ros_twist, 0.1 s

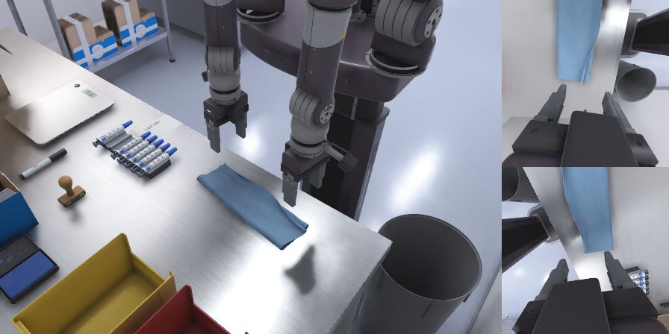R 316 -80 123, 1 1 -100, 99 -16 1, 70. L 342 158 125, 0 0 -100, -99 15 0, 70. Camera 886 469 800, -55 -46 -70, -64 77 -1

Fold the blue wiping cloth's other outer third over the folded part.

finished: true
